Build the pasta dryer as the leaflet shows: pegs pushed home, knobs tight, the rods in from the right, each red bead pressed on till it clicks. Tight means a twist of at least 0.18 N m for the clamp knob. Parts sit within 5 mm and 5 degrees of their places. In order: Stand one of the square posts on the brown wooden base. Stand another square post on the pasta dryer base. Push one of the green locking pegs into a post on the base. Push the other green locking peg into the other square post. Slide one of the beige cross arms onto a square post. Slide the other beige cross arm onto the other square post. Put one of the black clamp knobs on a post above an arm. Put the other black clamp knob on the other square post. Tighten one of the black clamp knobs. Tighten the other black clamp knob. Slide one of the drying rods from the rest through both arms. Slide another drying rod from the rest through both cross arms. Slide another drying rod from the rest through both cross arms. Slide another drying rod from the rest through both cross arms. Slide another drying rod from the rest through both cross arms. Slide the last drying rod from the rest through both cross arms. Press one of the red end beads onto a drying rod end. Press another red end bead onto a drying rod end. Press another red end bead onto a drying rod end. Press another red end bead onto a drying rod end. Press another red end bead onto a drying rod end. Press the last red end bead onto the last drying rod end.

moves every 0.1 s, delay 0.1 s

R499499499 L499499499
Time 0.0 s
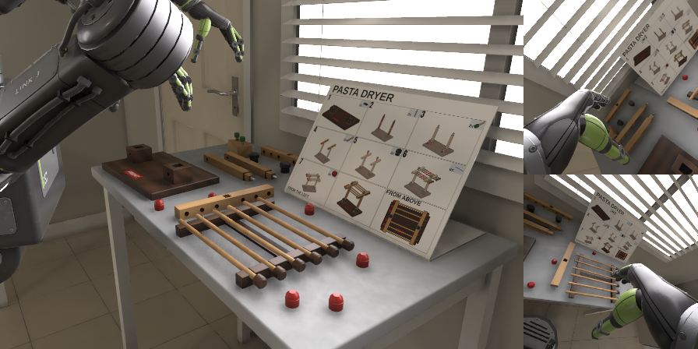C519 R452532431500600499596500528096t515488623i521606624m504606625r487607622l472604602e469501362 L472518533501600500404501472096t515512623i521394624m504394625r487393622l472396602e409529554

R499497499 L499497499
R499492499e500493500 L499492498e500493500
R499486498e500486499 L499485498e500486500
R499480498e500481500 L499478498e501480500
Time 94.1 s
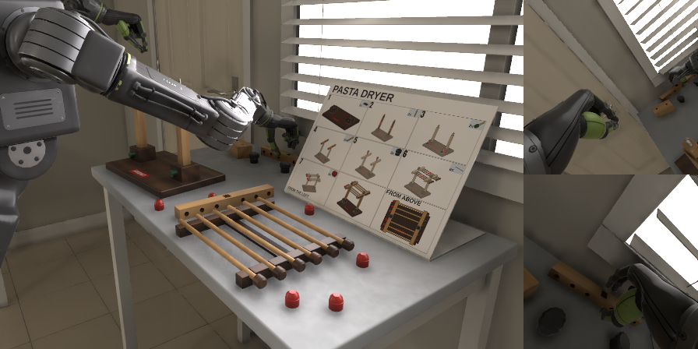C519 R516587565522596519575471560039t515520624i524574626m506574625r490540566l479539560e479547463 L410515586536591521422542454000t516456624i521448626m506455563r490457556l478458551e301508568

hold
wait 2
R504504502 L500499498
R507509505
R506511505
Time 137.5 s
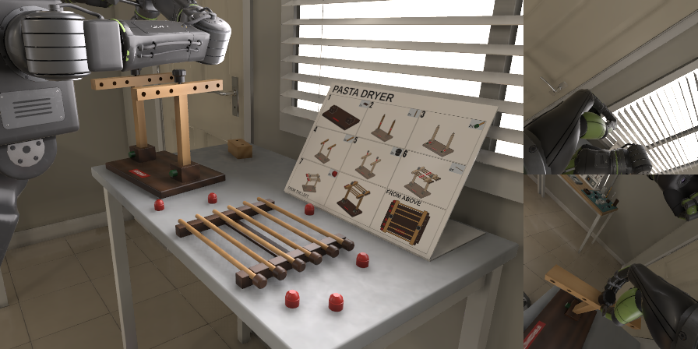C519 R410526558500600500430500571025t515526624i524566625m506566625r490542556l478542551e471506487 L399465580583473451446481418000t514455624i517447625m506455563r490457556l478458551e283507556

L493459514444509477500
L492465519443510477500
L491472523442512477500
L491479524442513477500
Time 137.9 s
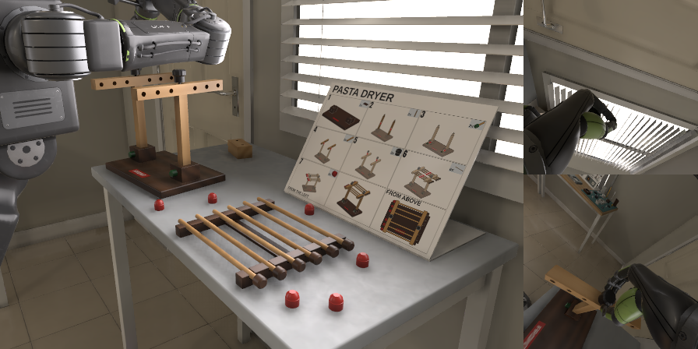C519 R410526558500600500430500571025t515526624i524566625m506566625r490542556l478542551e471506487 L394447590559420490424449459000t514455624i517447625m506455563r490457556l478458551e285505558

L493487526441513477500e503488501
L494494526440514477500e503490501
L497503529432516475500
L499507523438514477500
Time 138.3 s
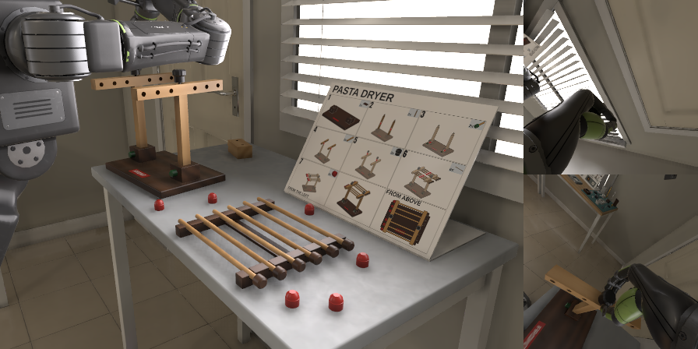C519 R410526558500600500430500571025t515526624i524566625m506566625r490542556l478542551e471507487 L390443604535423553406469516000t514455624i517447625m506455563r490457556l478458551e286501558

L501514517445512479500e503492501
L502517511448511479500
L503517506450509480500
L505520502452508481500e503493501
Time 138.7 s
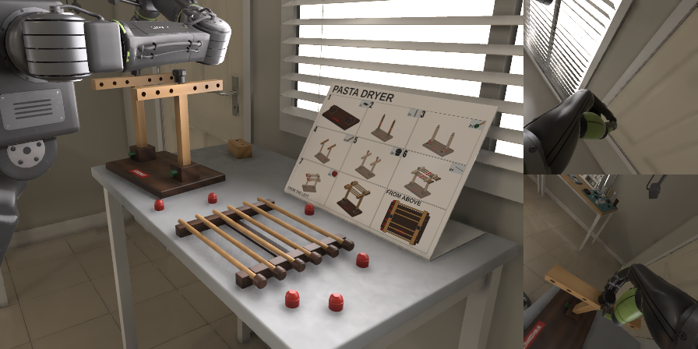C519 R410526558500600500430500571025t515526624i524566625m506566625r490542556l478542551e471507487 L391452613531476592410524537000t514455624i517447625m506455563r490457556l478458551e288498559

L506520498454507482500e502492500
L506519494457506484500e502493500
L506518492460504486500e502493500
L506516490463502487500
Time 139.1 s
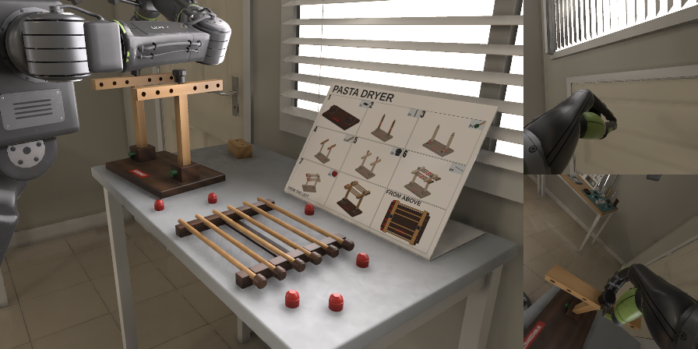C519 R410526558500600500430500571025t515526624i524566625m506566625r490542556l478542551e471507487 L394463612542529586425565514000t514455624i517447625m506455563r490457556l478458551e288495559

L505514489466501488500
Rt500520494m500490497r500501500 L505512488470501490500
L504511489474501492500e500495499
L503509489477500493500
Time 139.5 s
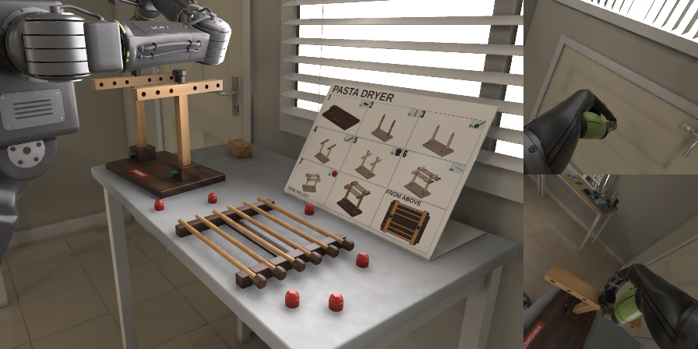C519 R410526558500600500430500571025t515526624i524566625m506566625r490543556l478542551e471507487 L396471608551559563437575480000t514455624i517447625m506455563r490457556l478458551e289493559

L502505490481499495500
L502505491485499496500
L502503493490500497500
L501501495494500499500
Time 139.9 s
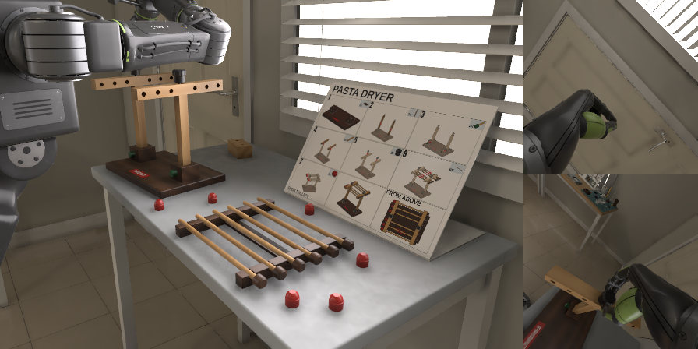C519 R410526558500600500430500571025t515526624i524566625m506567625r490543556l478542551e471507487 L397474604556569546443572460000t514455624i517447625m506455563r490457556l478458551e289493559

L500500497497500500500
hold
hold
hold
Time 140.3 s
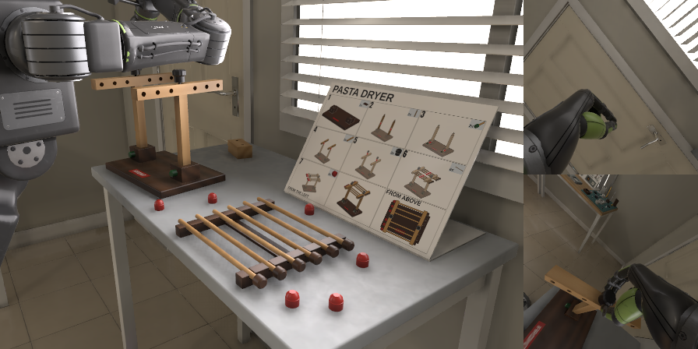C519 R410526558500600500430500571025t515526624i524566625m506567625r490543556l478542551e471507487 L397475603556571543444570457000t514455624i517447625m506455563r490457556l478458551e290492559

hold
L501498498
L501498497
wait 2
Lt503481492i503518492
Li503516493
Lt502498499i501499500m500503511r500501501
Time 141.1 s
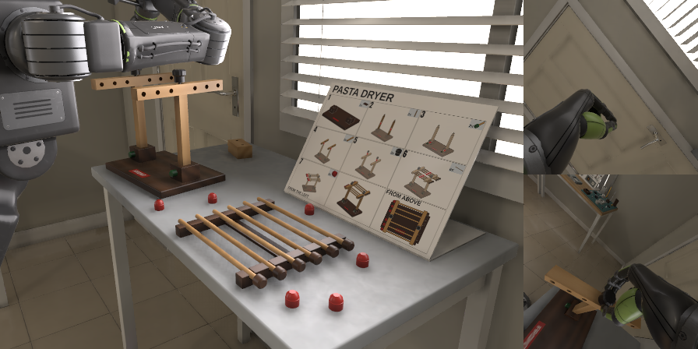C519 R410526558500600500430500571025t515526624i524566625m506567625r490543556l478542551e471507487 L397475603556571543444570457000t514455624i517447626m506455563r490457556l478458551e290492559

Rt502520494 Lt500520504i499475503m499492542r500502502l500501501
Lt498545503i501458502m499463558r500503504l501501504
Lt501546501i504459499m501439546r500501505l501502506
Lt502531497m501454519r500501504l500501503
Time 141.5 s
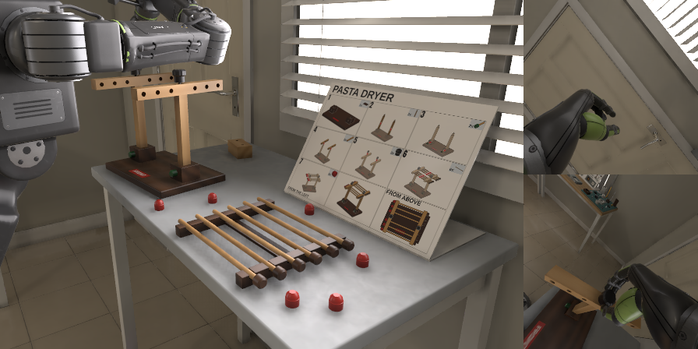C519 R410526558500600500430500571025t515526624i524566625m506567625r490543556l478542551e471507487 L397475603556571543444570457045t513485628i521414629m505435618r490459559l479459554e290492559

Lt502520496i502486497m501479502l500500502
Lm500488499r500500502l500500502
Lr500500502
Lr500500502l500500502
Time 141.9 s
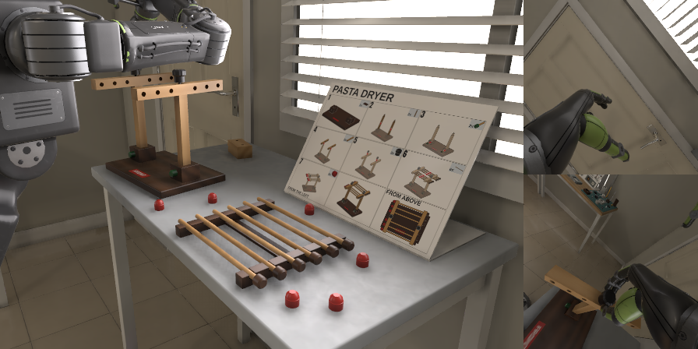C519 R410526558500600500430500571025t515526624i524566625m506567625r490543556l478542551e471507487 L397475603556571543444570457096t515511623i524396625m506397626r490460563l478460557e290492559

Rt502519495 Lt500498500i500501500m500500499r500500503l501501502
R500500498t501509498i499494499m500495499 Lt500484502i500512501m500512500
Rt500499500i500501500m500501500 Lt500484501i500511500
R500501498t500498500i500503500m500503500 Lt500487500i500508499m500512500
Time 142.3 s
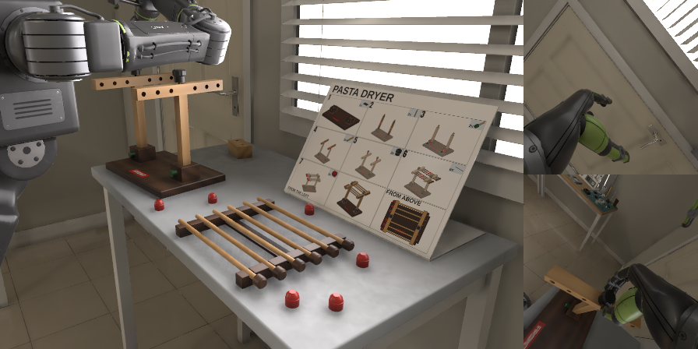C519 R410526558500600500430500571026t515525624i524566625m506567625r490543556l478542551e471507487 L397475603556571543444570457084t515502625i524405627m506401625r490460566l479461560e290492559

Rt500497500i500505500m500505500 Lt500490500i500508499m500512500
R500493499t500491500i500510500m500511500r500499502l500499502 Lt499487500i500511500m500512500
R500482498i500509500r500497504l500499503 Lt500492500i500512500m500512500
R498475490503503498500r500498507l501498506 L502502494498498501500t500496500i500505500m500505500
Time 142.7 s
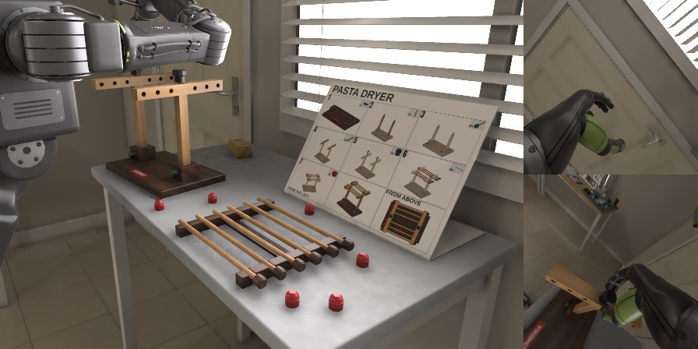C519 R410524559500600500430500571041t515519624i524575625m506575625r490542557l478541552e471505488 L398475603556571543444570457055t515487625i524417625m506416625r490460566l479461560e290492559

R495474477507507493500t500498500m500501500l501500504e509478490 L504507487496496503500t500498500i500505500m500505500
R496478464511510488500r500500504l500500502e514471483 L507515478493493505500i500502500m500502500
R498487454512512485500l500500502 L510523470489489508500t501490499i500506500m500506499r500500498l500499498e513483504
R513497459506506486500r500500502 L512529466486487510500t500496499i500503499m500503499r500500499l500500499e520476505
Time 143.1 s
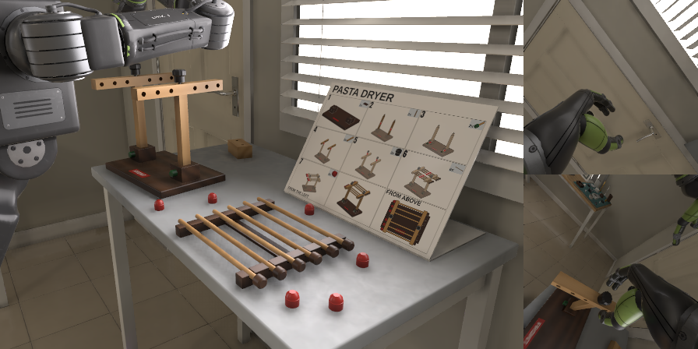C519 R409515548513599511438500579048t515515624i524578625m506578625r490540564l478540556e476494481 L399481597549577541444563447046t515483625i524423625m506422625r490460566l479461560e293488560

R533505474494497488500r500500502 L513530464485487511500t501490498i500506499m500506499r500500498l500500498e526472506
R548512488485489491500l501500501 L515533465484487511500t499504500i500498500m500498500r500500501l500500501
R553514497481485494500 L515534465484486511500
R553514498480483496500l500500501 L514534465484486512500m500497501
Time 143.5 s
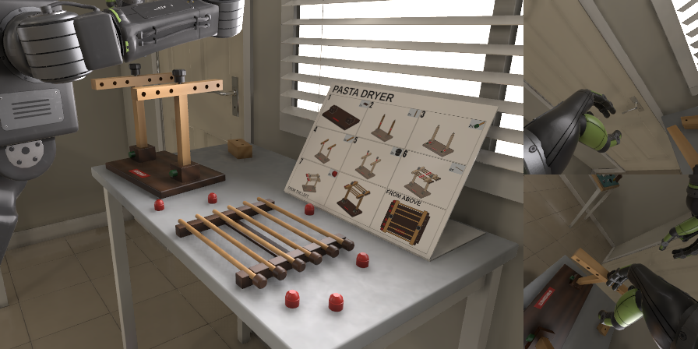C519 R425518538529596503434518573048t515515624i524578625m506578625r490540566l479540558e482495474 L404495581528591529449540424037t515478624i524426625m506426625r490460565l479461559e306476563

R550512494480481497500l500499501 L512532464485487512500
R543508488484479499500 L511531464485487511500e543478500
R536504484487476503500 L511530465486487510500e543482499
R527500480492475506500e506502492 L509523472489490508500e536489499
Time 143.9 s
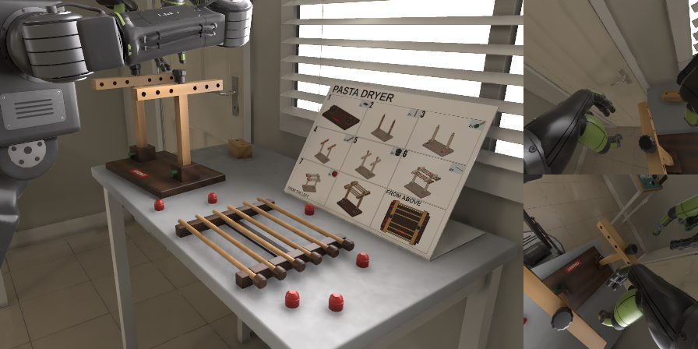C519 R446523535533594487417535543048t515515624i524578625m506578625r490540566l478539559e484498472 L409511566508599510462513408043t515482624i524424625m506424625r490460566l479461559e325467564

R517496478496475510500e509500487 L507516481492493506500
R507492476499475513500e510498484 L504509489495496503500
R500490475501476515500e509501486 L501503495
R496490476502478515500e508506487 L499500498499500500500
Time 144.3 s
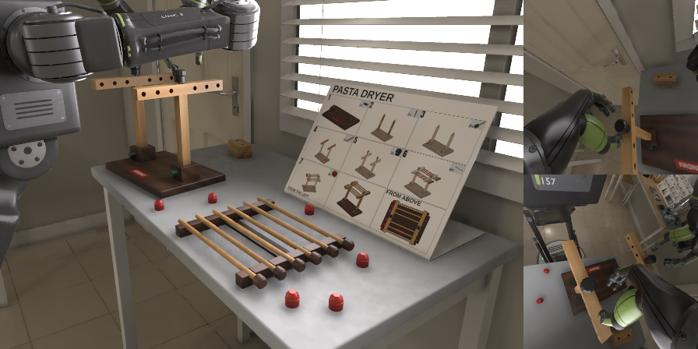C519 R452521526521598493403522507048t515515624i524578625m506578625r490540566l478539559e488498466 L412517559500600501471501404043t515482624i524424625m506424625r490460566l479461559e332465563

R495490477502480515500
R496492482502485512500
R498495487501489508500
R498497493500494505500
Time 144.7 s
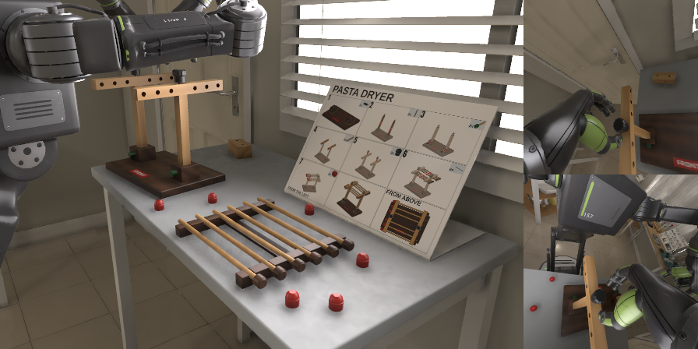C519 R449518518503600500402503481048t515515624i524578625m506578625r490540566l478539559e491502462 L411517559500600500470500404043t515482624i524424625m506424625r490460566l479461559e332465563

R499498497500498502500
hold
R499499498
hold
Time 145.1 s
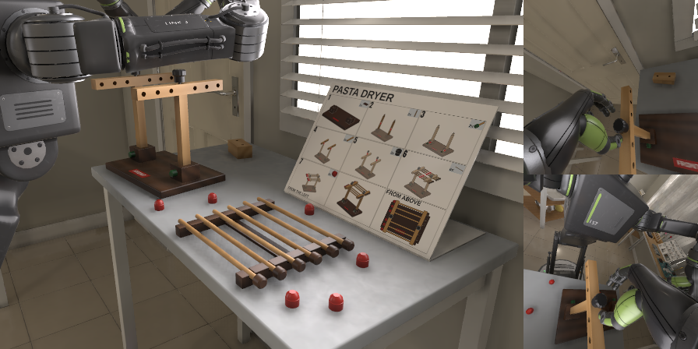C519 R449517517500600500403500477048t515515624i524578625m506578625r490540566l478539559e491502462 L411517559500600500470500404043t515482624i524424625m506424625r490460566l479461559e332465564

hold
hold
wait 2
R498499500 L499499500
hold
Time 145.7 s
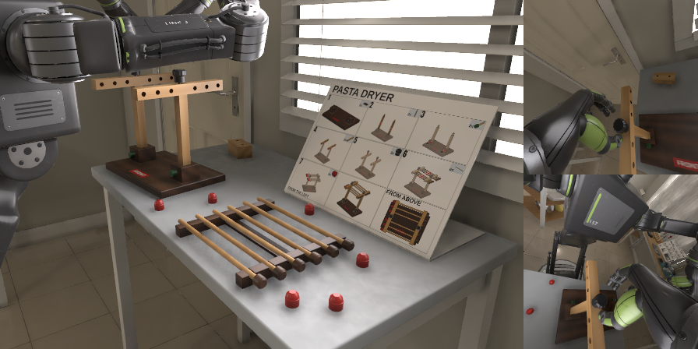C519 R449518517500600500403500477048t515515624i524578625m506578625r490540566l478539559e491503462 L411517559500600500470500404043t515482624i524424625m506424625r490460566l479461559e332465564

hold
hold
R499508498t500501500 L499507499
R499516498t501506500i500497500m500497500r500500499l501500499 L499514499
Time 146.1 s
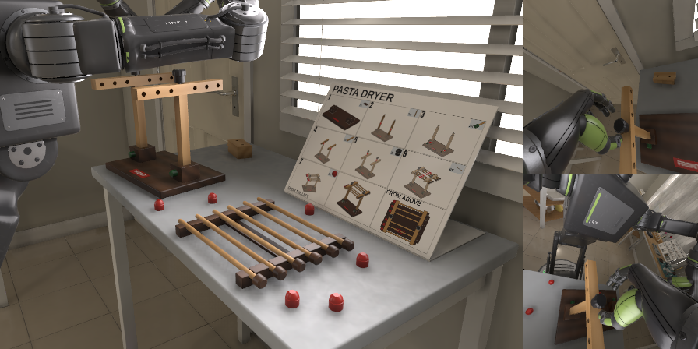C519 R449519517500600500403500477048t515515624i524578625m506578625r490540566l478539559e491503462 L411518559500600500470500404043t515482624i524424625m506424625r490460566l479461559e332466564

R499518498t500501500i499500500m500499500r500499500l501500500 L499517499
R499515499t500506500i499497500m500497500r500500499 L499515499
R499509499t500499500i500499500m500500501r500500501l500500501 L499508499
Rm500501500
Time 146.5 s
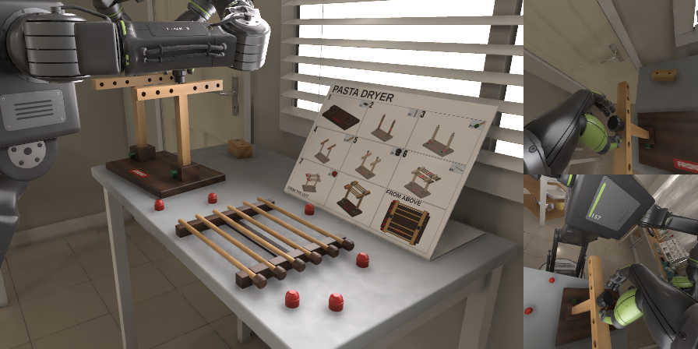C519 R449526517500600500403500477041t515520624i523576625m506576625r490540566l479539559e492507461 L411525560500600500470500404043t515482624i524424625m506424625r490460566l479461559e333469565

Rm500501500 L499499498
hold
Rt500506500i500494500m500494500r500500499 Lt500495500i500506500m500506500
R500500499t500512500i500488500m500488500 L500499499500501500500t500488500i500512500m500512500
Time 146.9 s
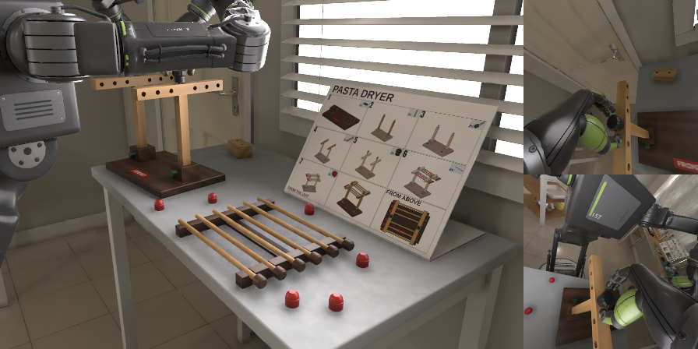C519 R448526517500600500403500477041t515519624i524574625m506575625r490540567l479539560e492507461 L411525559500600500470500404041t515481624i524425625m506425625r490460566l479461559e333469565

R500500499500501500500t500511500i500489500m500488500 L500500499i500511500m500511500
Rt500502499i500501499m500500499l500500499 L500500499500501500500t501493499i500503499m500503498
R499500499500504500500t501510497i499498499m500499498r500500498l500501498 L499500499500504500500t502483495i499506498m500506497r500500497l500500498
R499500499500521500500t502521493i498493497m499494496r500500497l501500497 L499500499500521500500t503472490i498512496m500511495
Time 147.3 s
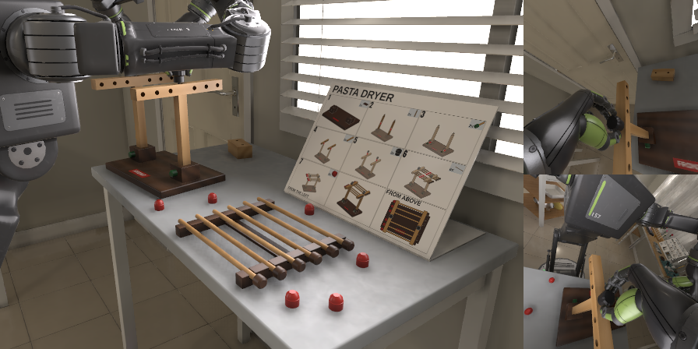C519 R449526517500600500402500480028t515526624i524569625m506569625r490540565l478539559e492508461 L411525559500600500467500406026t515473624i524432625m506432625r490460565l479461559e332469566

R500499499500540500500t503523493i498489497m499490496r500500497l501501497e514498466 L499499499500540500500t503472490i498514496m500513495r500500497l501500497e464521507
R500498498500549500500t503522493i499487497m500489496r500500497 L499499499500548500500t502471489i498517495m500515494r500500497
R499498498501550500500t504524491i499486496r500500497l500500498 L499499499500550499500r500500497l501499498
R499498499501548500500m500489496r500500497l500500498 L499499499500549499500r500500497l500500498
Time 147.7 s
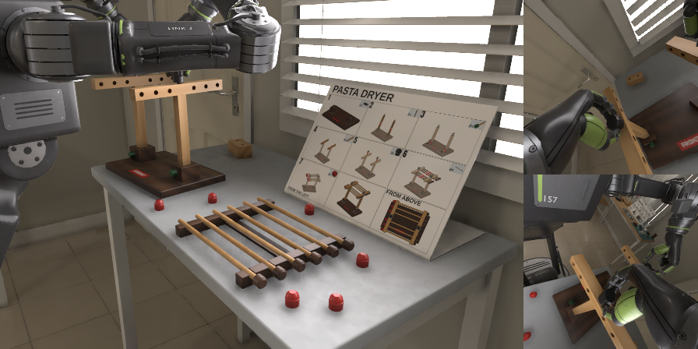C519 R449526517500600500411500545025t514528623i524568625m506568624r490540561l479540556e497507445 L411525559499600500416499445024t515472624i524432625m507433625r490460561l479460556e317480569

R500498500501546500500t504528490i497483495m499485495r500500497l500500498e505487469 L499499500500546499500r500500497l500500498e482521502
R500498500500546500500r500501497l500501498 L500499500500545499500t503472490m499514495l500500498
R500498499500546500500 L500499499500546499500e504527509
R500498499501547500500r500501498l500501498 L499499499500547499500t503474491i497514496m499513495r500499498l500499498e515530512
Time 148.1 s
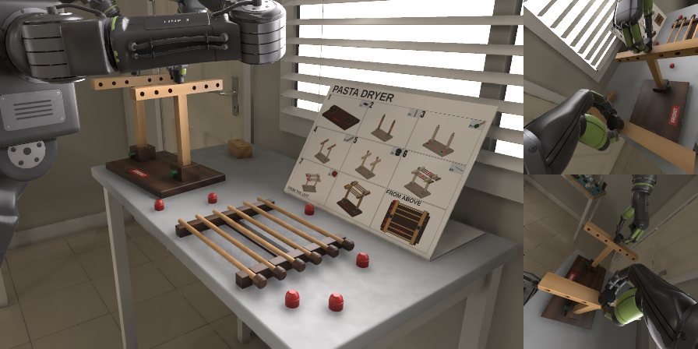C519 R449526517500600499459501591025t514527623i523567625m506567625r490541558l478541553e499500435 L411525559500600500401500511024t515472624i524432625m506433625r490460558l479460553e313490571

R499497499501548501500 L499499500500548500500t502475491
R499497499500549501500 L500499500500549500500t502476492i498513496m500512496
R498497499500551500500t504527490i499485495m500488495r500501499l500501499 L500499499500551499500t502477492m500511496r499499499l500499499
R498497499500552500500 L499499499500552499500e544505506
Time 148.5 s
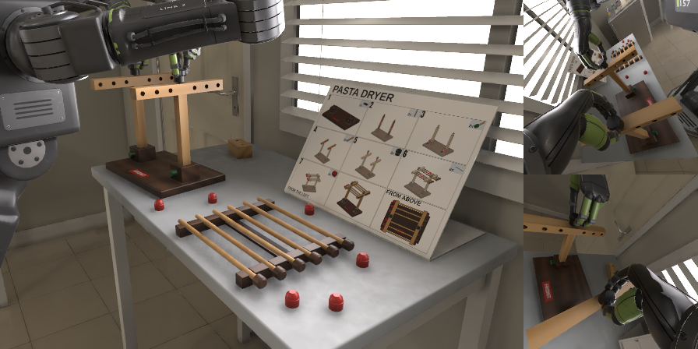C519 R449526517499600500531501595025t514527623i524567625m506567625r490541557l478541551e496491440 L411525559500600500434500575025t515473624i524432625m506433625r490459557l478459552e326497575

R498497499500552500500e481471542 L499499499500552500500r499498499e547499503
R498497499500546500500t504526491i497486496m500488496r499502499e477465535 L499499498500545500500e542495499
R499497499500527499500 L500499498500526500500
L499499498501509500500t502476492i498514496
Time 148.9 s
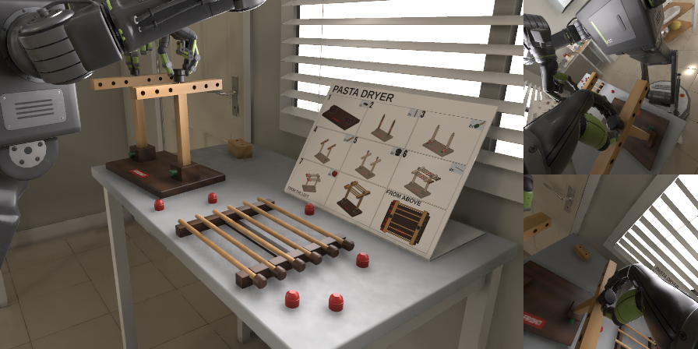C519 R449526517500600501580500560025t515527624i524568625m506567625r490543556l478542551e489479453 L411525560501600499489501599025t515472624i524432625m506433625r490457556l478458551e341496575

hold
hold
Rt504525492
Rt502517495i499490497m500492497 Lt501484496i499509498m500508498
R499498499500499501500t500504499i500498499m500498499e499495497 L500499499500499500500t500496499i500502499m500502499
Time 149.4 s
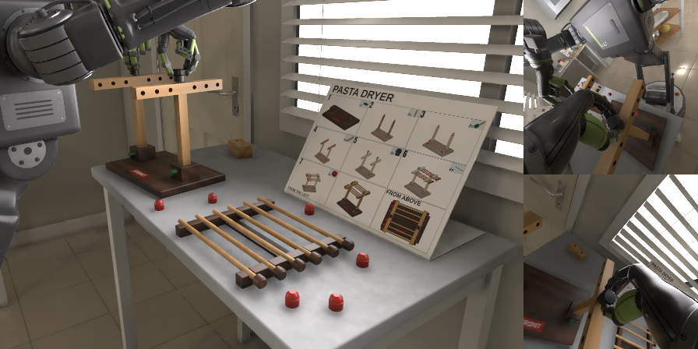C519 R449526517500600500581500559025t515527624i523568625m506567625r490543556l478542551e489479454 L411525559501600500490500600025t515472624i524432625m506433625r490457556l478458551e341496575

Rt500499500i500502500m500502500e499494496 Lt500501500i500498500m500499500
R499498498500499500500t500497500i500504500m500504500 L499499499500499500500t500503500i500496500m500496500
R500498498500493500500t500493500i500506500m500506500r500499501l500500501 L499499498500493500500t500507500i500494500m500494500r500500501l500500501
R500498499500475500500t500492500i500507500m500507500r500498504l501498503 L499499498500475500500t500509500i499493500m500492500r500502504l501502503
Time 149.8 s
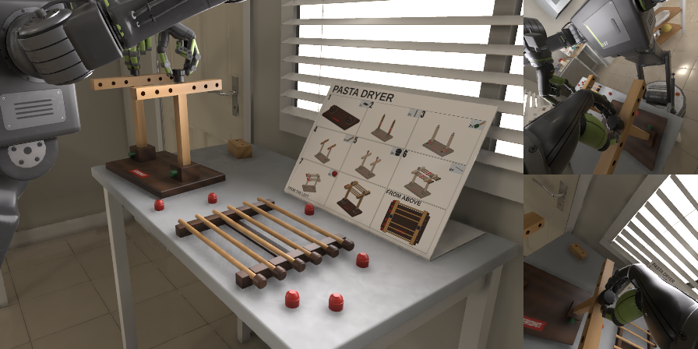C519 R448526517499600500579500561031t515524624i524571625m506570625r490543556l478542551e489478452 L411525559500600500488500599031t515475624i524429625m506430625r490457556l478458551e340496575

R500500498500458500500t500495500i500503500m500504500r500499503l501497504 L500498499501458500500t500506500i499497500m500495500r500501503l501502505e462497499
R500500498500450500500r500498506l500499503 L499498499500450500500t500502500m500498500r500501506l500501503
R500500497500448500500r500499504l500500502e515527463 L499498498500448500500i500501500r500501505l500500502
R501500498501450500500r500500504l500500502 L500499498500450500500m500501500r500500504l500500502
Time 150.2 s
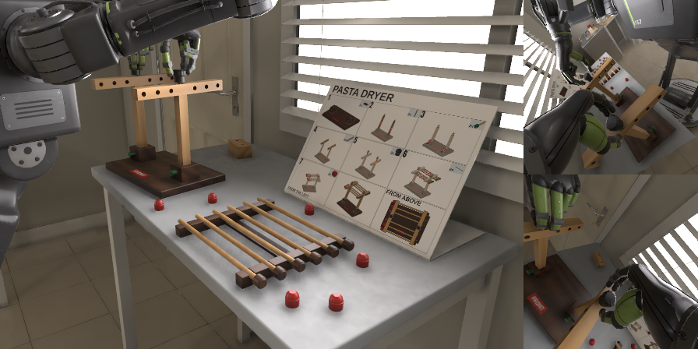C519 R448526517499600499529501596042t515518624i524575625m506575625r490541561l478540555e496488437 L411525559500600500432500574043t515482624i523424625m506424625r490459561l478460556e323495574

R501500499501452500500r500500502 L500499499500452500500r500500502e471491492
R501500500500453500500r500500502l501500502 L500499499500453500500r500500502l501500502
R500499500500454501500r500500502e502515504 L500498499500454499500
R499500499501454501500r500500502l501500502 L500499499500455499500l500500502e495484494
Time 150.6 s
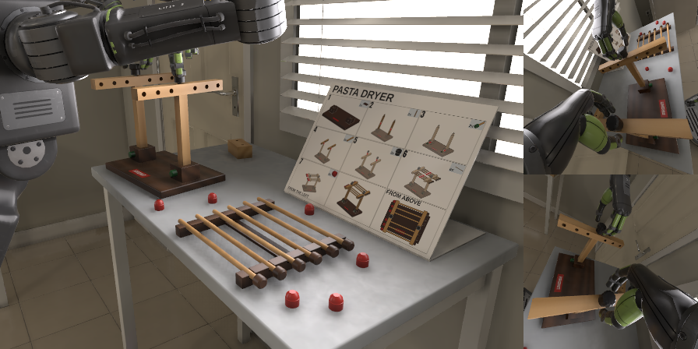C519 R449526517500600499459501591042t515518624i524575625m506575625r490541564l478540557e498496433 L411525559500600500401500511042t515482624i524425625m506425625r490459565l478460558e313490571

R499500499501454500500 L499499499500455500500r500500501l500500501
R500499499501454500500 L499498498500454500500
R500500499500452500500l500499501 L500499498500452500500e526474498
R500500499500451500500 L501499499500450500500
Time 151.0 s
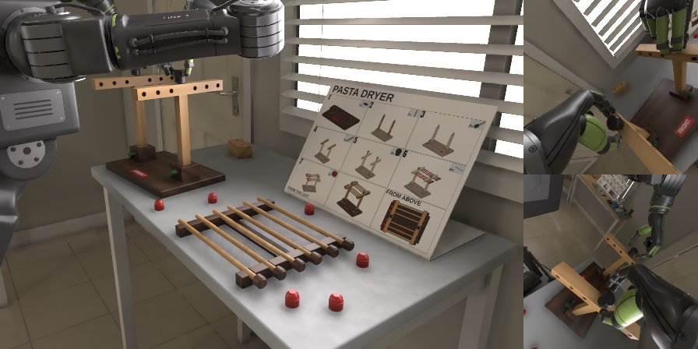C519 R449526517499600500410499544042t515518624i524575625m506575625r490541566l479540559e497502445 L411525559500600500416500445042t515482624i524425625m506425625r490459566l478460559e318481569

R499499499500449500500e486502544 L500499499500448500500
R499499499500456500500 L500499498500456501500
R499499499500476499500 L499499498500476501500
hold
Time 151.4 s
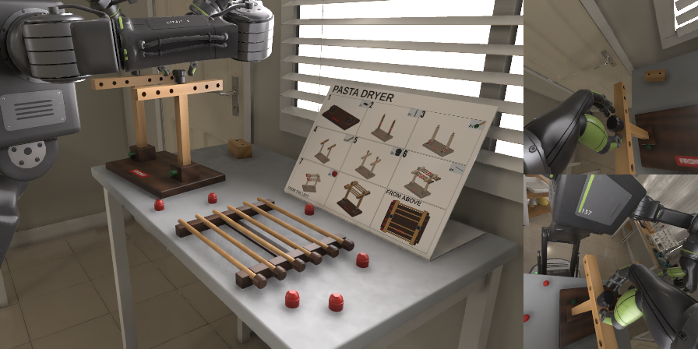C519 R449526517498600500402498479042t515518624i524575625m506575625r490541566l478539560e492503459 L411525559501600500468500405042t515482624i524425625m506425625r490459566l478460559e333472567

R499499498
hold
hold
hold
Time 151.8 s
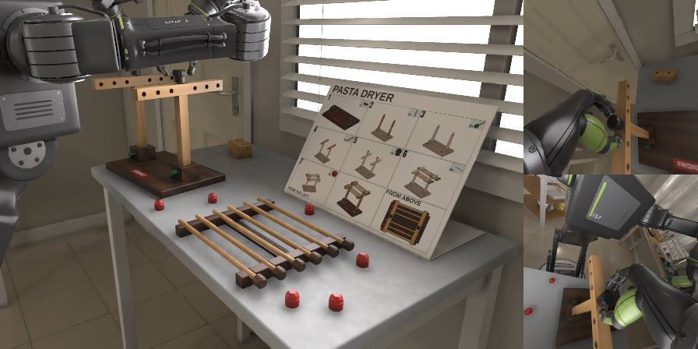C519 R448526517499600500403499477042t515518624i524575625m506575625r490541566l478539560e492503459 L411525559501600500470500405042t515482624i524425625m506425625r490459566l478460559e333472567

L500499499
R500499499
hold
hold
R499500499t500509500i500491500m500491500 Lt500491500i500509500m500510500
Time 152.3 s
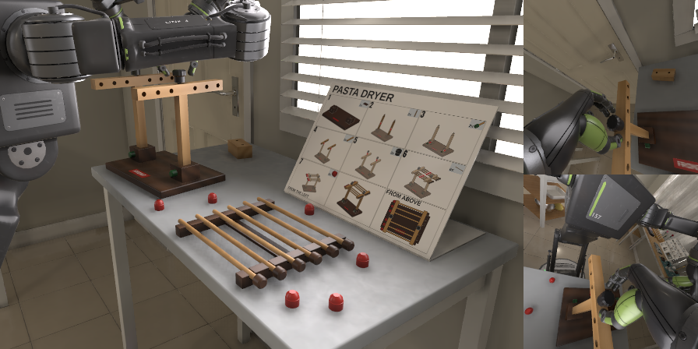C519 R449526517499600500403499478042t515518624i524575625m506575625r490541566l478539560e492503459 L411525559500600500470500405042t515482624i524425625m506425625r490459566l478460559e333472567

R500500499501501500500t500512500i500489500m500489500 L500500499500501500500t500489500i500511500m500512500
R500500499i500490500m500493500 Lt500492500i500507500m500504500
R500500499500504500500t501507499i499498499m500498499r500500499l501500499 L499500499500504500500t501493498i500502499m500502498r500500499
R499500499500521500500t502519494i498493497m500493496r500500497l501501498 L499500499500521500500t502481494i499507497m500507496r500500497l501500498e480508503
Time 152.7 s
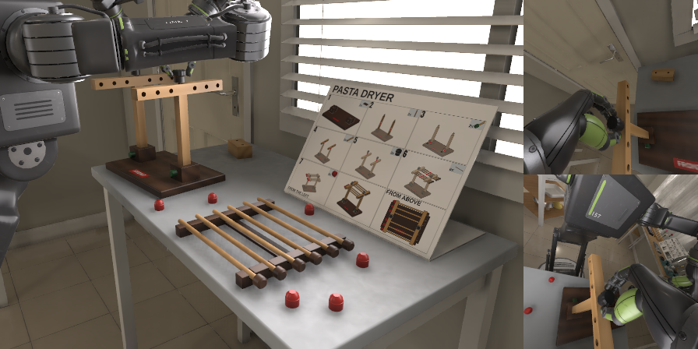C519 R449526517499600500402500480027t514525624i524567626m506567625r490541566l479539559e493503459 L411525559500600500467500405028t515475624i524432626m506432625r490459566l478460559e333473568

R499500499500540500500t504530489i498487495m500488494l501500497 L499500499500540500500t503471489i498514495m500514494
R499499498500549500500i498486496m499487495r500500497l501500497e513496459 L499499499501548499500i498515496r500500497l501500497
R499498498500550500500t504529489i498484495m499485494r500500497 L499499499500550499500t502472490i498516496m499515495r500500497
R500498499500548500500r500500497l500500498 L499498499500549499500l501500498
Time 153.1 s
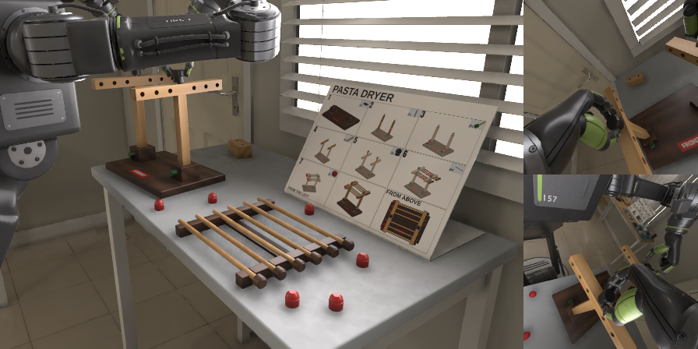C519 R449526517500600500411500545025t514528624i524568625m506567624r490540562l479539556e498501443 L411525559500600500416500445025t516473623i524432625m506433624r490460562l479460556e317482570

R500498499501546500500r500500497l500500498e504486467 L499499500500546499500i498516495r500500497l500500498
R500498499501546500500 L500499500500545499500
R500498499501545501500m500486495r500501497l500501498 L500499499500545500500t501473490m500512495r500499497l500500498e506525508
R499498499501545501500t505528490i498484496 L500499499500546500500i498514496r500499497l500499498
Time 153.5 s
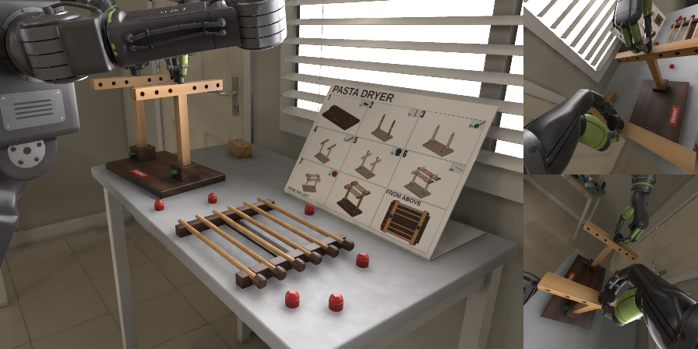C519 R449526517500600500459500591025t514528624i524568625m506567624r490540559l479539553e498495432 L411525559500600500401500510025t516473624i524433625m505434625r490459559l479460554e314492571

R499498499500547500500 L499499500500547499500t501474491m500511495
R499497500500548500500t505527490i498485496r500501498l500501499 L499499499500547499500r500499498l500499498
R498497500500550500500t505526491m500487495e489470525 L499499499500550500500t501475491l500499499
R498497499500552500500t505524492i498486496m500488496r500501499l500501499 L500499499500552500500m500511496r500499499l500499499
